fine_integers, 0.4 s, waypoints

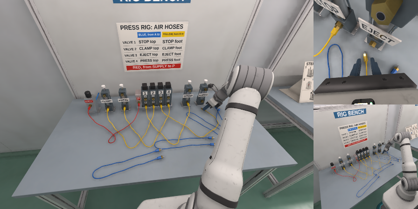R 651 -270 832, 34 25 -91, 59 -81 0, 28. Base. Head -6 40. Camera 8 141 1431, 76 -8 -64, -10 -99 0
65085,-26997,83211,-27958,-9157,-6190,2769,0,0,0,-1030,6968

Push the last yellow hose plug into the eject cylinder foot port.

65913,-26666,81604,-27780,-9540,-6156,2769,20,2,5,-1019,6976
